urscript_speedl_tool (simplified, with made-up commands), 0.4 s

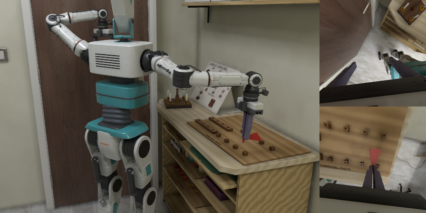R 378 553 1364, -6 100 -3, 36 0 -93, 5. L -360 291 2128, 0 100 0, 83 0 -56, 128. Base. Camera 1492, 0 29 96, 100 1 0

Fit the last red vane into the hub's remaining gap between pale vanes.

right: speedl(in_tool([0.008, -0.263, -0.052, -0.06, -0.03, -0.82]), a=5)
right: rq_move(254)
left: speedl(in_tool([0.000, 0.000, 0.000, 0.00, 0.00, 0.00]), a=5)
left: rq_move(0)
set_base([0.000, 0.000, 0.000])
